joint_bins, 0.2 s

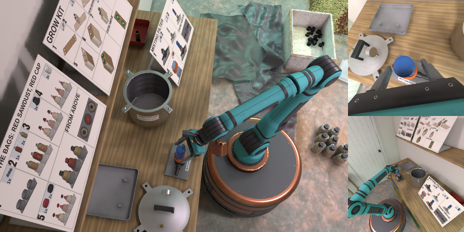R joints -58 -25 123 -11 44 -163, 342 388 137, 44 45 -78, 72 -70 0, 78. Base. Camera 136 876 1546, 20 -40 -89, -87 -49 2

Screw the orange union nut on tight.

128 129 138 125 117 132 180 128 128 128
